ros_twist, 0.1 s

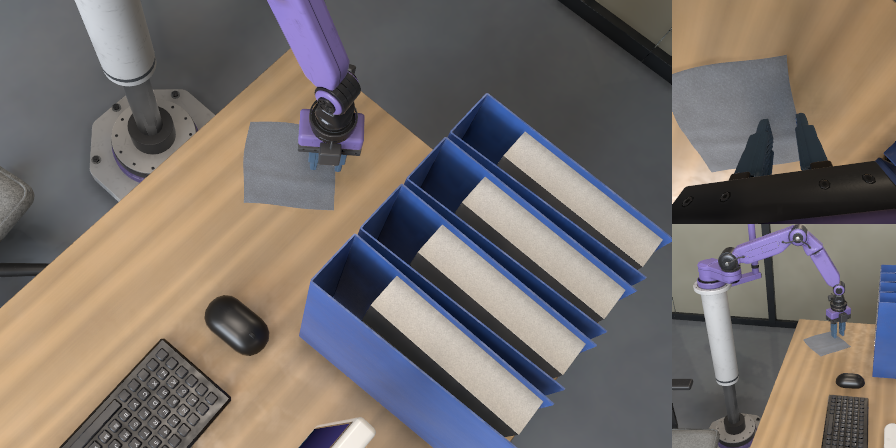R 394 385 33, 0 1 -100, 11 99 1, 29. Camera 874 277 1066, -33 11 -94, 6 99 9

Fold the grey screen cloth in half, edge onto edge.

twist: {linear: {x: 0.000, y: -0.001, z: -0.009}, angular: {x: 0.00, y: 0.00, z: 0.00}}
gripper: {position: 0.029}
